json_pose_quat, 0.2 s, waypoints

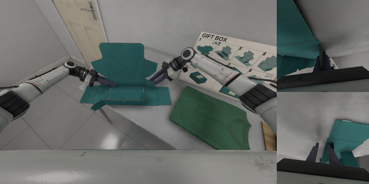R 560 -92 28, 1 61 -79, -100 3 0, 36. L 552 164 19, -2 -87 -50, 100 -3 0, 3. Base. Head 0 54. Camera 142 -1 496, 58 0 -81, 0 -100 0
{"right": {"position": [0.560, -0.092, 0.028], "rotation": [0.232, -0.658, 0.679, 0.228], "gripper": 0.036}, "left": {"position": [0.552, 0.164, 0.019], "rotation": [0.350, 0.620, 0.604, -0.358], "gripper": 0.003}, "base": [0.000, 0.000, 0.000], "head": [0.001, 0.948]}

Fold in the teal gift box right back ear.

{"right": {"position": [0.539, -0.049, 0.023], "rotation": [0.323, -0.621, 0.640, 0.316]}, "left": {"position": [0.551, 0.163, 0.013], "rotation": [0.347, 0.620, 0.606, -0.357]}, "head": [-0.001, 0.948]}
